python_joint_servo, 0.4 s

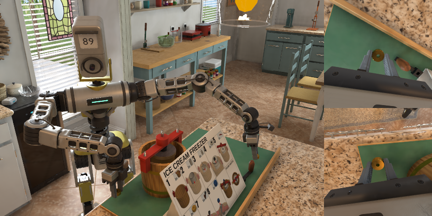R joints 92 11 -101 82 -86 80 -153, 461 -2 61, 0 0 -100, -68 73 0, 31. L joints -56 113 19 55 -61 55 25, 427 673 64, 16 19 -97, 76 -65 0, 31. Torso joints 477. Base. Camera 1357 -123 824, -86 30 -41, 33 94 0
right.servo_j([1.611, 0.199, -1.763, 1.433, -1.509, 1.396, -2.666])
right.gripper.move(0.031)
left.servo_j([-0.976, 1.972, 0.329, 0.955, -1.069, 0.960, 0.438])
left.gripper.move(0.031)
torso.move(0.477)
base.move(0.000, 0.000, 0.000)

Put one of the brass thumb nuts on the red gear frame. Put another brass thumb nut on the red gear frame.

right.servo_j([1.620, 0.205, -1.758, 1.440, -1.502, 1.404, -2.665])
right.gripper.move(0.021)
left.servo_j([-0.949, 1.968, 0.319, 0.966, -1.081, 0.971, 0.445])
left.gripper.move(0.000)
